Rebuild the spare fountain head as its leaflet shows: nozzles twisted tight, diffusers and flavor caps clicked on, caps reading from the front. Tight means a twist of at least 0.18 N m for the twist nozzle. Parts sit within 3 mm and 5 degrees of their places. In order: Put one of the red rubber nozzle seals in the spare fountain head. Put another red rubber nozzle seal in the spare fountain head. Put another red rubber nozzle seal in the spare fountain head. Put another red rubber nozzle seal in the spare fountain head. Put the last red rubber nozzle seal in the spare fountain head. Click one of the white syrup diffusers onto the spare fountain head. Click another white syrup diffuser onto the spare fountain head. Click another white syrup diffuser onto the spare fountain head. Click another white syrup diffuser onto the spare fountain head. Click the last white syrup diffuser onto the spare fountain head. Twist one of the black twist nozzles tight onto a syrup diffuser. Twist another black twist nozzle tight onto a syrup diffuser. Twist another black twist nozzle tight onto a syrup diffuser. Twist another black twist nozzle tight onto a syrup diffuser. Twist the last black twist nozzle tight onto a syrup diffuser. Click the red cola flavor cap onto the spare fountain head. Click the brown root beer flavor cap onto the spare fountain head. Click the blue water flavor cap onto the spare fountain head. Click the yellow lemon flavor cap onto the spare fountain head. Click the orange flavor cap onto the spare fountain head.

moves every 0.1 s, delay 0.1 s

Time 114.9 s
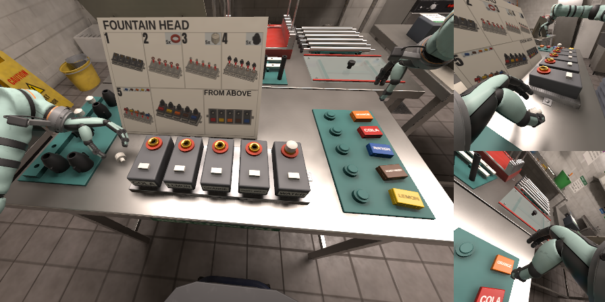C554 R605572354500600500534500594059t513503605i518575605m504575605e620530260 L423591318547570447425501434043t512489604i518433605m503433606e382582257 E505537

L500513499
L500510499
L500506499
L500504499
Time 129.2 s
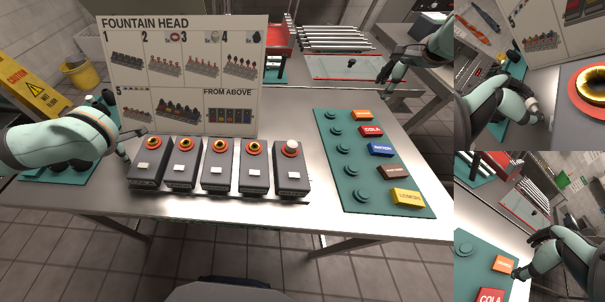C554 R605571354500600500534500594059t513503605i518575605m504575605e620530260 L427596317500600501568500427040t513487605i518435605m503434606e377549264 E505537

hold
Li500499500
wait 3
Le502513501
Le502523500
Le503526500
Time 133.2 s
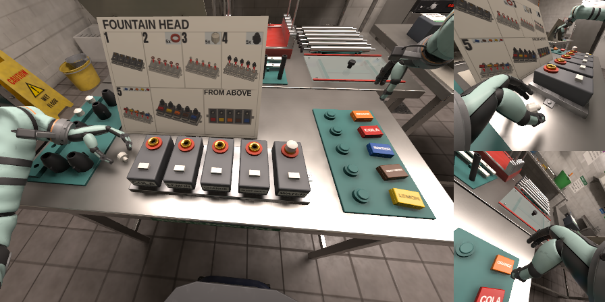C554 R605572354500600500534500594059t513503605i518575605m504575605e620530260 L425594317560565454439500421043t513489605i518433605m503433606e385591251 E505537

L501504499
L501502499
hold
hold
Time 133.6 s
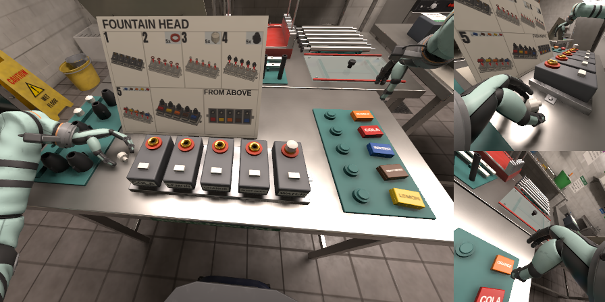C554 R605572354500600500534500594059t513503605i518575605m504575605e620530260 L425596317560565454439500421043t513489605i518433605m504433606e386592251 E505537

hold
Lt500495500i500505500m500505500
L500499499
Lt500495500i500505500m500506500
Lt500495500i500505500m499506500
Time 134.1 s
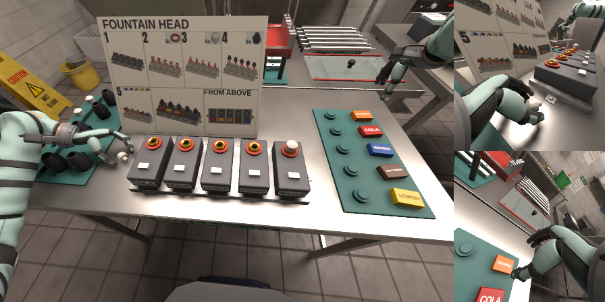C554 R605572354500600500534500594059t513503605i518575605m504575605e620530260 L425596317560565454439500421034t513484605i518437605m504437606e386592251 E505537

Lt500495500i500505500m499506500
Lt500495500i500505500m499506500
Lt500495500i500505500m500506500
Lt500494500i500505500m500506500
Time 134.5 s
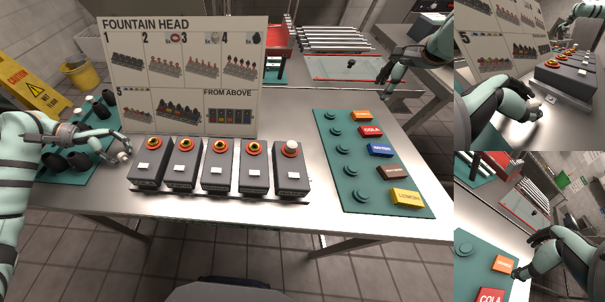C554 R605572354500600500534500594059t513503605i518575605m504575605e620530260 L425596317560565454439500421023t513479605i518443605m503443606e386592251 E505537

Lt500495500i500505500m500506500
Lt500498499i500501500m500502499
Lt500494498i500503499m500502499
Lt500490497i500505498m500503498
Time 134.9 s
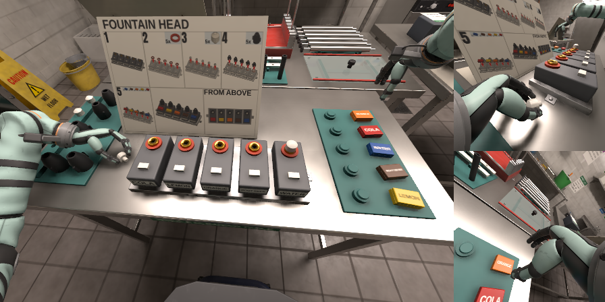C554 R605572354500600500534500594059t513503605i518575605m504575605e620530260 L425596317560565454439500421021t513478605i518445606m504445606e386592251 E505537

Lt500488497i499507498m500504498
hold
Lt501488497m500505498
hold
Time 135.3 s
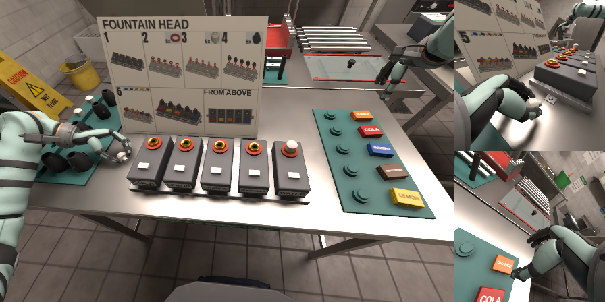C554 R605572354500600500534500594059t513503605i518575605m504575605e620530260 L425596317560565454439500421019t513477605i517446605m504445605e386592251 E505537

hold
hold
hold
hold
L500494499
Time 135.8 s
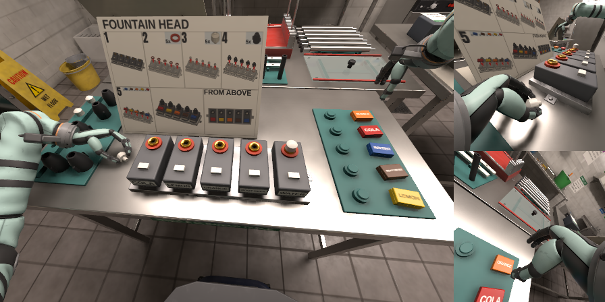C554 R605572354500600500534500594059t513503605i518575605m504575605e620530260 L425596317560565454439500421019t513477605i517446605m504445605e386592251 E505537

L500486499
L500479499t500492498i500505499m500504499
L500475499
L500475499
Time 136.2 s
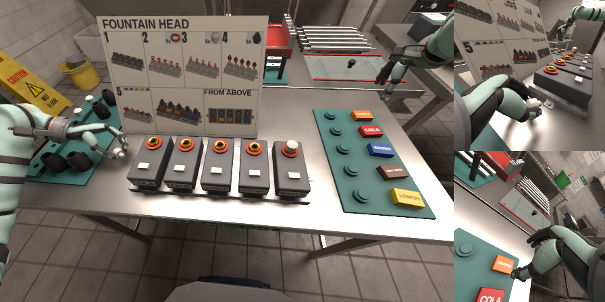C554 R605572354500600500534500594059t513503605i518575605m504575605e620530260 L425588317560565454439500421019t513477605i518445605m503445605e383588252 E505537

L500476499
L500481499
L500487499
L501491499e502500504
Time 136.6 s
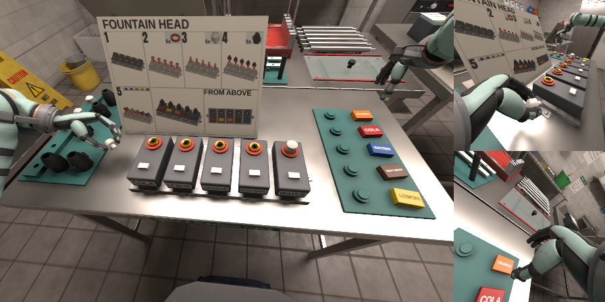C554 R605572354500600500534500594059t513503605i518575605m504575605e620530260 L425581317560565454439500421019t513477605i518445605m503445605e381583253 E505537

hold
L500498499
hold
hold
hold
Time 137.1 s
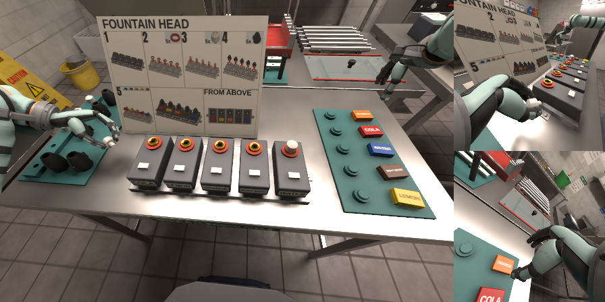C554 R605572354500600500534500594059t513503605i518575605m504575605e620530260 L425580317560565454439500421019t513477605i518446605m503445605e381583253 E505537

L504489498
L511480498501500501500
L524481497504501505500
L537485497508501510500
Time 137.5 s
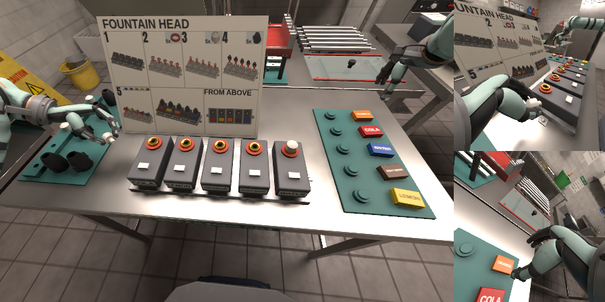C554 R605571354500600500534500594059t513503605i518575605m504575605e620530260 L431574317557569455438500421019t513477605i518446605m503445605e381581256 E505537

L541490496511501513500e509499517
L539494496513502514500t499491498i500506498e511500519
L537496496513503515500t499489498i500507498e511497520
L538496495513502515500t499489497e512494522
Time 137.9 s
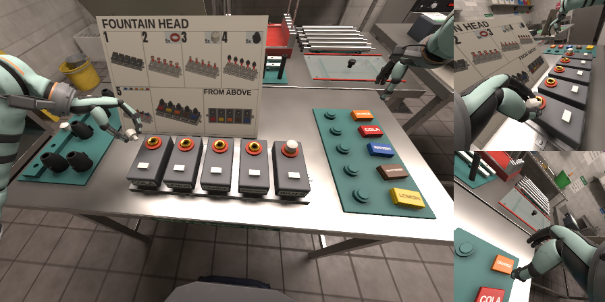C554 R605572354500600500534500594059t513503605i518575605m504575605e620530260 L447572316539586467436500423019t512477605i518446605m503445605e384579263 E505537

L538497495513502514500t500489497e514493523
L538497495514503514500t501489497e516491526
L538497495514503514500m500505498e518488528
L538498495514502514500e522487530
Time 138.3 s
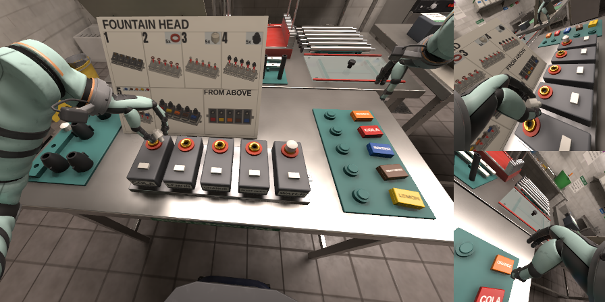C554 R605572354500600500534500594059t513503605i518575605m504575605e620530260 L463572315517597485433500426018t512477605i518446605m503445606e390574274 E505537

L538498495514502514500e526485531
L538498495514502514500e530484531
L538497495514502514500e535483531
L538498495514503514500
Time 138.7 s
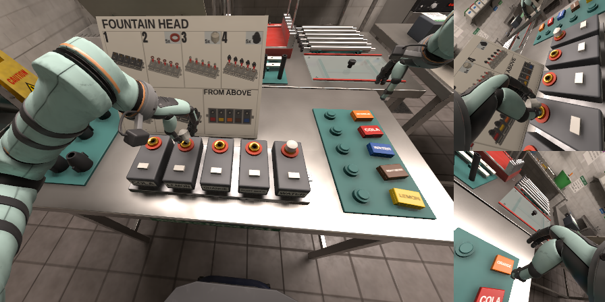C554 R605572354500600500534500594059t513503605i518575605m504575605e620530260 L479573314494600505431500428018t512477605i518446605m503445605e402566288 E505537

L538499495515503514500
L537499495515503513500
L537499495514502513500e547483520
L537499494514502513500e550484517
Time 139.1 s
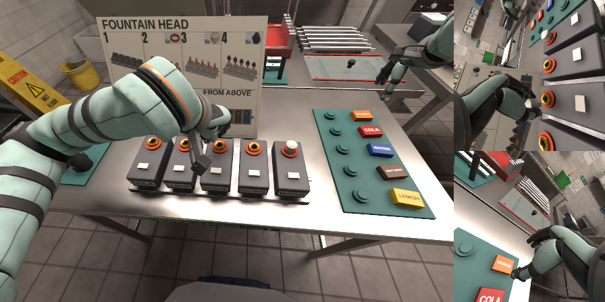C554 R604572354500600500534500594059t513503605i518575605m504575605e620530260 L495573314474593527428500430018t512477605i518446605m503445605e421556299 E505537

L538499494514503513500e551484512
L538500495513503511500e550486507
L533500495509502507500t502489497e541493503
L526502496504501503500
